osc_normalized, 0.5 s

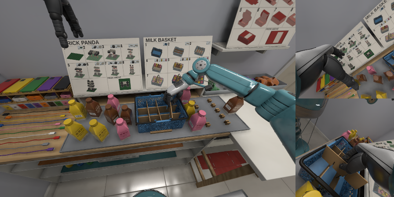R 503 -196 129, -2 10 -99, -7 99 11, 0, tips 17 41 123, 23 54 125, 4 50 124. L 541 148 442, 0 0 -100, -100 0 0, 96, tips 15 12 123, 21 -106 124, 4 -106 125. Camera 169 -14 514, 71 -13 -69, -18 -98 0

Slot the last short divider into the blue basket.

[-0.006, 0.001, 0.023, 0.024, 0.032, -0.060, 1.00, 0.000, 0.000, 0.000, 0.000, 0.000, 0.000, 0.000, 0.000, 0.000, 0.000, 0.000, 0.000, 0.000, 0.000, 0.000, -1.00, 0.000, 0.000, 0.000, 0.000, 0.000, 0.000, 0.000, 0.000, 0.000]
